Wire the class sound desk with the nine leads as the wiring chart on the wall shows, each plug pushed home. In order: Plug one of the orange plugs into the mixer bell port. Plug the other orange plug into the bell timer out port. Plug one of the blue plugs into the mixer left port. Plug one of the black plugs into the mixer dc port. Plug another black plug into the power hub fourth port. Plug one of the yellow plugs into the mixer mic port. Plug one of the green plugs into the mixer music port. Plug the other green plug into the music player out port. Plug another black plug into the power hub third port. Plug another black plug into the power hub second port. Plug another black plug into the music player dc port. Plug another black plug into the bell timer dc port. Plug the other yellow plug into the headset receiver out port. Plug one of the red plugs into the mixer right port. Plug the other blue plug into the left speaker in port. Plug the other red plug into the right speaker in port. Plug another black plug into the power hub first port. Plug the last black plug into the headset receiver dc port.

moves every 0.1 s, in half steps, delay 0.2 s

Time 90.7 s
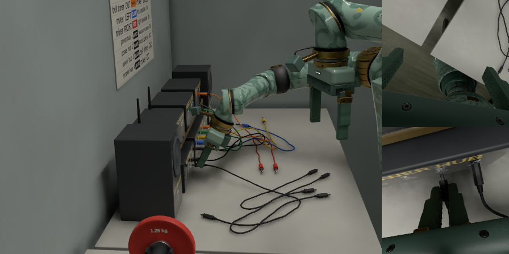C517 R502642619455589507514499599011e570590674 L567579502500600500480500598110e624533458

R490498502
R487498503
R486498502
R483500503
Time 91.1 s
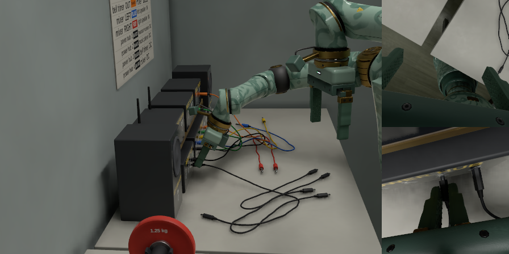C517 R501642620455589507514499599011e570590674 L567579502500600500480500598110e624533458

R483500503
R486500502
hold
hold
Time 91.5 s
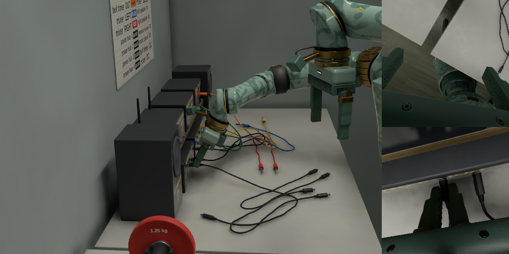C517 R500642620456589507513499599011e569590673 L567579502500600500480500598110e624533458

hold
R495498502
R500498500500500504519
R500498500
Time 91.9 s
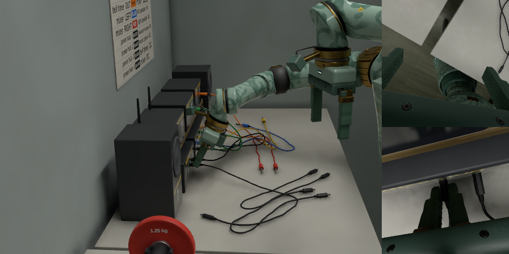C517 R500642620456589507514499599011e569590673 L567579502500600500480500598110e624533458

R501500498499500502500
hold
R504496500
R514482498
